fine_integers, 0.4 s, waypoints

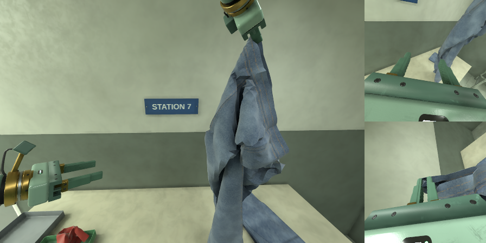R 501 -238 1853, 59 -73 -35, -58 -8 -81, 10. L 428 248 1475, 67 -69 -25, -72 -70 0, 66. Base. Head -3 17. Camera 106 -5 1724, 95 -5 -30, -5 -100 0
50105,-23809,185320,-14181,20627,-17406,973,42840,24805,147464,19992,-8414,15414,6602,0,0,0,-497,3003

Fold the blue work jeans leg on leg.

49985,-23759,185483,-14155,20608,-17377,602,42779,24833,147494,19988,-8419,15419,6602,10,63,2,-499,3024
